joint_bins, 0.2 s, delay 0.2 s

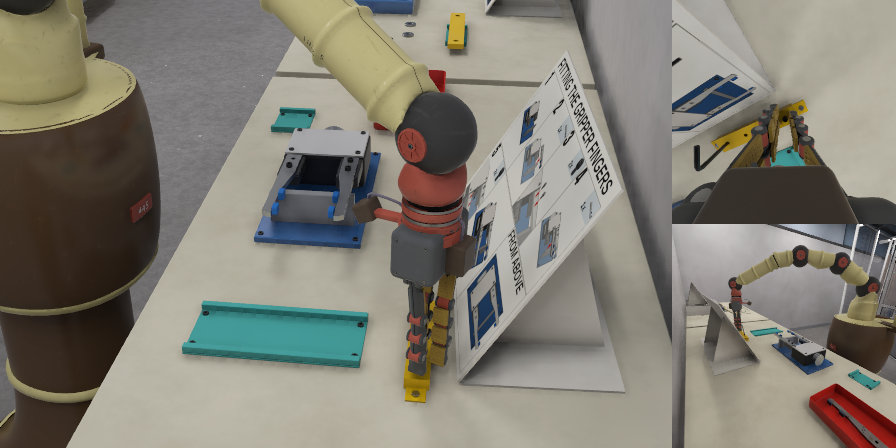R joints 22 58 15 46 0 61 -11, 775 -297 41, -1 0 -100, -18 -98 0, 16. Torso joints 254. Base. Camera 984 -1097 691, -32 80 -50, 93 36 -1

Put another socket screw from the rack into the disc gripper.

128 128 128 128 128 128 128 31 128 128 128 128
